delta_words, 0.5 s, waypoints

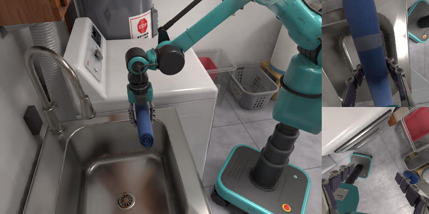R 434 433 1349, 0 100 0, 57 0 82, 116. L -78 592 618, 1 100 1, 99 -1 16, 54. Camera 1631, -1 65 76, 100 2 0

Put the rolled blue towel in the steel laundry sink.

R right 0 tipaway 0 L left 52 down 60 near 111 tipaway 0 close 8
